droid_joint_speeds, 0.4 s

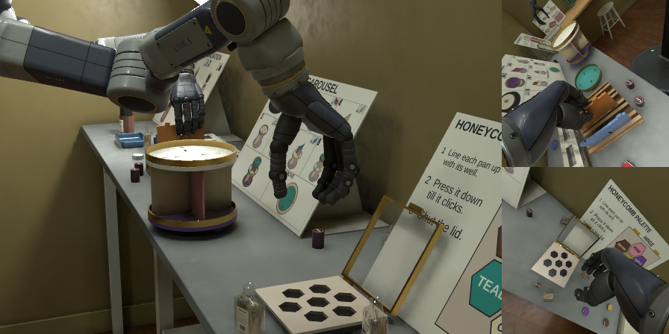R joints 15 81 59 57 -38 -100 -67, 550 -503 200, -17 -3 -98, 97 15 -17, 40, tips 15 19 124, 21 74 125, 4 74 126, -13 75 122, -28 77 110. L joints 59 71 -71 63 102 -95 -86, 496 333 113, 1 0 -100, -1 100 0, 0, tips 16 -40 124, 22 -55 124, 3 -53 124, -13 -60 122, -27 -67 109. Torso joints 556. Base. Camera 317 -1242 431, 21 94 -25, 98 -22 0

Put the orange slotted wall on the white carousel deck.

[0.00, 0.00, 0.00, 0.00, 0.00, 0.00, 0.00, 0.59, 0.000, 0.000, 0.000, 0.000, 0.000, 0.000, 0.000, 0.000, 0.000, 0.000, 0.000, 0.000, 0.000, 0.000, 0.000, 0.01, 0.05, -0.03, 0.01, 0.06, 0.01, 0.01, 1.00, 0.000, 0.000, 0.000, 0.000, 0.000, 0.000, 0.000, 0.000, 0.000, 0.000, 0.000, 0.000, 0.000, 0.000, 0.000, -0.001, 0.000, 0.000, 0.000]
